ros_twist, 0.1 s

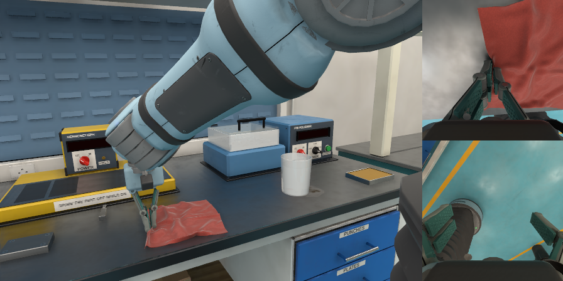R 521 -388 179, 0 0 -100, 0 -100 0, 120. L 323 603 17, 2 -2 -100, 66 -75 3, 2. Camera -170 233 339, 90 37 -21, 37 -93 -4

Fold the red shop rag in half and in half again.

right_twist: {linear: {x: 0.000, y: 0.000, z: 0.000}, angular: {x: 0.00, y: 0.00, z: 0.00}}
right_gripper: {position: 0.120}
left_twist: {linear: {x: 0.007, y: -0.009, z: 0.050}, angular: {x: 0.00, y: 0.00, z: 0.00}}
left_gripper: {position: 0.000}
